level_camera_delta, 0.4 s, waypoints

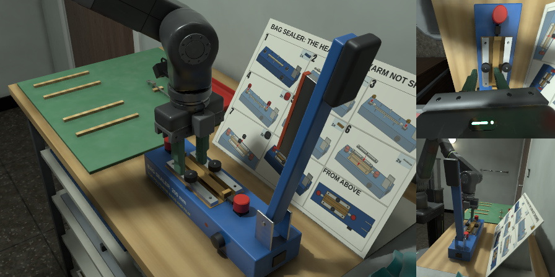R -27 465 625, 0 100 0, 76 0 65, 38. Base. Camera 571, 0 55 83, 100 -1 0

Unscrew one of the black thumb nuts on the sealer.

R500528500501484500500
